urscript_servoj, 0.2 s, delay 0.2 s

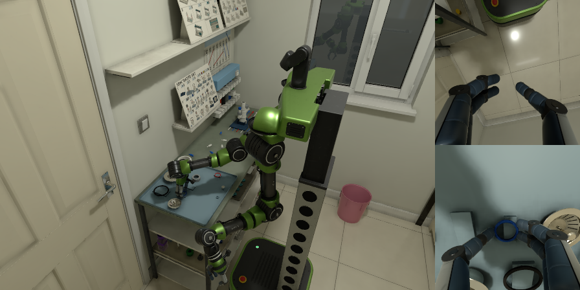R joints -39 43 41 -32 -105 -59, 571 108 801, 0 3 -100, -9 100 3, 34, tips 0 -29 145, 12 23 146, -12 21 146. L joints 58 -17 114 -40 -103 -86, 160 479 764, 0 0 -100, -94 35 0, 26, tips 0 22 146, 12 -21 146, -12 -21 146. Torso joints 607. Base. Camera -168 1133 1980, 37 -74 -56, -89 -45 0
servoj([-0.6804, 0.7559, 0.7071, -0.5637, -1.8259, -1.0245]) # right
rq_move(186) # right
set_thumb([0.000, -0.029, 0.145]) # right
set_index([0.012, 0.023, 0.146]) # right
set_middle([-0.012, 0.021, 0.146]) # right
servoj([1.0100, -0.2893, 1.9963, -0.7067, -1.8050, -1.5010]) # left
rq_move(202) # left
set_thumb([0.000, 0.022, 0.146]) # left
set_index([0.012, -0.021, 0.146]) # left
set_middle([-0.012, -0.021, 0.146]) # left
set_torso([0.607])
set_base([0.000, 0.000, 0.0000])

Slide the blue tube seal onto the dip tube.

servoj([-0.6599, 0.4127, 1.3619, -0.5566, -1.8221, -0.9001]) # right
rq_move(217) # right
set_thumb([0.000, -0.025, 0.144]) # right
set_index([0.012, 0.019, 0.146]) # right
set_middle([-0.012, 0.016, 0.145]) # right
servoj([1.0104, -0.2902, 1.9977, -0.7067, -1.8048, -1.5014]) # left
set_base([0.000, 0.000, 0.0001])
